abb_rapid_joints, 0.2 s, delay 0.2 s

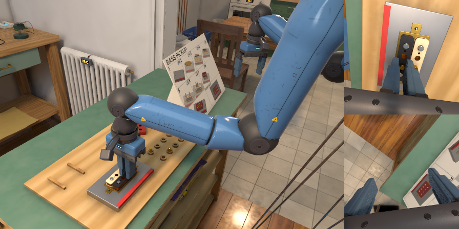R joints -24 30 84 0 -114 24, 552 -4 188, 0 0 -100, 0 100 0, 94. L joints 63 3 100 0 -103 -111, 249 546 60, 0 0 -100, 74 67 0, 13. Torso joints 765. Base. Camera -285 613 598, 79 -28 -54, -30 -95 5
T_ROB_R: MoveAbsJ [-24.2,30.0,84.5,0.0,-114.5,24.2], vmax, fine, tool0;
T_ROB_R: g_MoveTo 94.0;
T_ROB_L: MoveAbsJ [62.8,2.6,100.4,-0.3,-103.0,-110.9], vmax, fine, tool0;
T_ROB_L: g_MoveTo 13.1;
Set_torso [765.3];
Set_base [0.0,0.0,0.0];

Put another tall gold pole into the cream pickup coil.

T_ROB_L: MoveAbsJ [62.0,2.2,104.1,-0.3,-106.3,-110.1], vmax, fine, tool0;
